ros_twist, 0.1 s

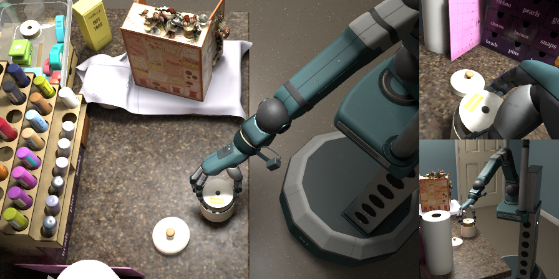R 158 621 89, -30 32 -90, 65 76 5, 66, tips 15 7 125, 21 87 126, 4 87 125. Camera -120 896 1157, 33 -30 -90, -68 -73 -1

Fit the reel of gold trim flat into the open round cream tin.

twist: {linear: {x: 0.000, y: 0.000, z: 0.000}, angular: {x: 0.00, y: 0.00, z: 0.00}}
gripper: {position: 0.051}
thumb: {thumb_x: 0.004, thumb_y: -0.065, thumb_z: 0.000}
index: {index_x: -0.003, index_y: 0.035, index_z: 0.000}
middle: {middle_x: -0.007, middle_y: 0.021, middle_z: 0.002}
